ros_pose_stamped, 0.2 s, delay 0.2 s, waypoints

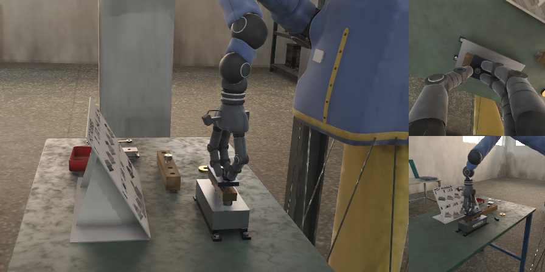R 635 278 156, 0 1 -100, 13 -99 -1, 16, tips 0 -20 177, 15 19 178, -15 18 178. Base. Camera 1184 1355 604, -39 -88 -29, -92 39 5
pose: {position: {x: 0.6352, y: 0.2778, z: 0.1561}, orientation: {x: -0.998, y: -0.066, z: -0.001, w: 0.003}}
gripper: {position: 0.0159}
thumb: {thumb_x: 0.0000, thumb_y: -0.0199, thumb_z: 0.1766}
index: {index_x: 0.0152, index_y: 0.0185, index_z: 0.1782}
middle: {middle_x: -0.0152, middle_y: 0.0184, middle_z: 0.1779}
base: {forward: 0.0000, left: 0.0000, turn_left: 0.000}

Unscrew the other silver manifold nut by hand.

pose: {position: {x: 0.6383, y: 0.2773, z: 0.1559}, orientation: {x: -0.933, y: 0.359, z: -0.001, w: 0.003}}
gripper: {position: 0.0164}
thumb: {thumb_x: 0.0000, thumb_y: -0.0205, thumb_z: 0.1766}
index: {index_x: 0.0152, index_y: 0.0186, index_z: 0.1782}
middle: {middle_x: -0.0152, middle_y: 0.0180, middle_z: 0.1782}
base: {forward: 0.0000, left: 0.0001, turn_left: 0.000}
